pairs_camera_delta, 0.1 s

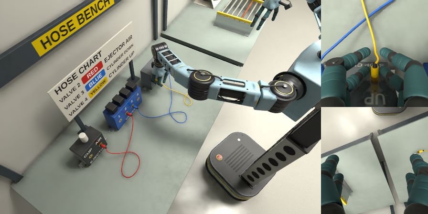R 536 -447 1037, -1 57 82, -78 51 -36, 112, tips 19 -66 131, 19 66 131, -19 66 131, -19 -66 131. L -3 -144 1129, 0 57 83, -51 71 -49, 14, tips 19 16 131, 19 -14 131, -19 -16 131, -19 17 131. Base. Camera 913, 1 -57 -82

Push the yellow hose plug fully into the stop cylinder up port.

L: position x=+3 y=-3 z=-8 grip=+9 thumb thumb_x=+0 thumb_y=+4 thumb_z=+0 index index_x=+0 index_y=-5 index_z=+0 middle middle_x=+0 middle_y=-4 middle_z=+0 ring ring_x=+0 ring_y=+3 ring_z=+0 | base forward=+0 left=+0 turn_left=+0.0
